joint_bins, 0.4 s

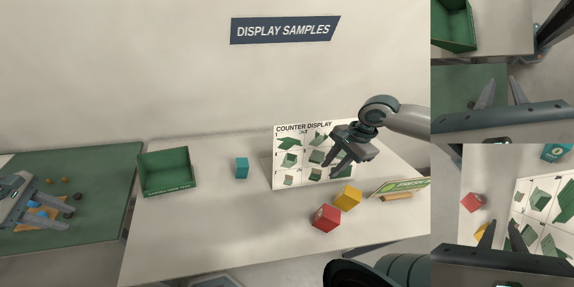R joints 103 90 -107 123 88 -86 -57, 405 -514 184, 0 0 -100, 100 -1 0, 34. L joints 76 86 -82 129 96 -75 -46, 406 389 182, 1 -26 -97, -100 -4 0, 40. Torso joints 805. Base. Head -11 45. Camera 133 -16 683, 70 -14 -70, -20 -98 0

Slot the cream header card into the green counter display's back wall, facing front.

139 149 124 94 126 120 75 68 128 128 128 128 128 128 128 80 128 128 128 128 128 128
